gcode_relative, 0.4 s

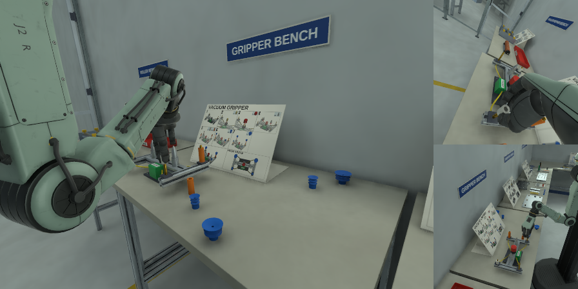R 453 64 986, 0 0 -100, 77 64 0, 13, tips 19 40 148, 31 72 150, 8 72 149, -13 52 67. Base. Camera -126 -319 1193, 92 31 -26, 30 -95 -7

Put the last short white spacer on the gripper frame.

G91 G1 X-1.0 Y-1.2 Z-27.6 A0.0 B0.0 C0.0 S0.6
M100 (thumb) 0.0 1.6 0.2
